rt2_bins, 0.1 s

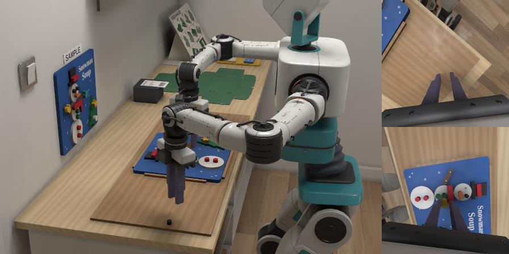R 429 8 882, -1 -1 -100, 94 -33 -1, 27. L 406 355 874, 0 -1 -100, -70 71 -1, 28. Base. Camera 132 1714 1701, 15 -90 -40, -98 -17 1

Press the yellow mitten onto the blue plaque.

0 135 146 128 128 127 113 207 130 138 123 129 128 133 199 128 128 128
